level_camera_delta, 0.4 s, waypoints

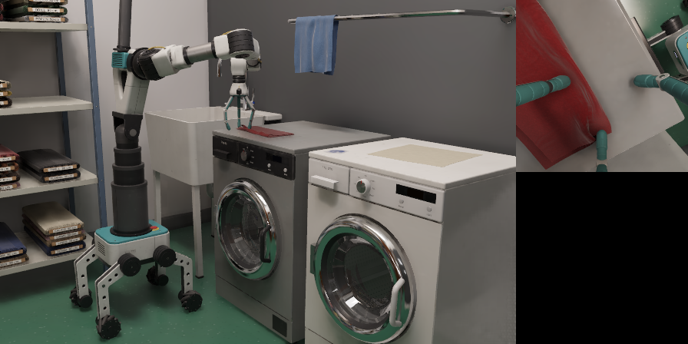R -87 371 2493, 0 100 0, -89 0 46, 92, tips 0 -52 200, 46 26 200, -45 26 200. Base. Camera 1242, 0 23 97, 100 0 0

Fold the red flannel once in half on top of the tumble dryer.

R504500502500499500499t500500500i500500500m500500500 B500500500
